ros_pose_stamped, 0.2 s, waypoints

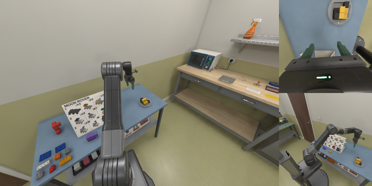R 674 -336 244, 2 -6 -100, -97 -25 0, 79. Base. Camera -90 -42 777, 70 -37 -61, -47 -89 0
pose: {position: {x: 0.6745, y: -0.3363, z: 0.2442}, orientation: {x: 0.789, y: -0.614, z: 0.024, w: 0.017}}
gripper: {position: 0.0795}
base: {forward: 0.0000, left: 0.0000, turn_left: 0.000}

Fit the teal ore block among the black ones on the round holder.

pose: {position: {x: 0.6975, y: -0.2816, z: 0.2841}, orientation: {x: 0.809, y: -0.585, z: 0.044, w: 0.027}}
base: {forward: 0.0000, left: -0.0001, turn_left: 0.000}
